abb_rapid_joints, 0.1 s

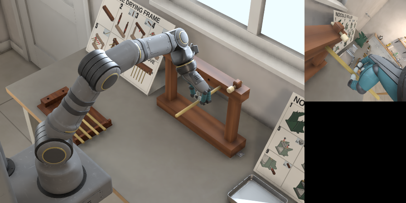R joints 33 29 38 86 125 -81 -72, 508 -139 253, -1 0 -100, -4 -100 0, 1, tips 15 28 90, 16 46 91, 5 37 55. Torso joints 550. Base. Camera -356 -891 1280, 49 56 -67, 74 -67 -2
MoveAbsJ [32.6,28.8,37.8,85.5,125.3,-81.5,-71.9], vmax, fine, tool0;
g_MoveTo 0.7;
Set_thumb [14.9,28.0,89.9];
Set_index [16.1,46.0,91.3];
Set_middle [5.2,36.7,54.9];
Set_torso [550.4];
Set_base [0.0,0.0,0.0];

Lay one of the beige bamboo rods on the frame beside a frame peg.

MoveAbsJ [32.2,29.5,37.6,84.6,125.0,-81.8,-72.1], vmax, fine, tool0;
g_MoveTo 0.0;
Set_thumb [15.4,31.4,88.5];
Set_index [16.5,42.8,89.8];
Set_middle [5.2,36.7,54.8];
Set_base [0.0,-0.1,0.0];
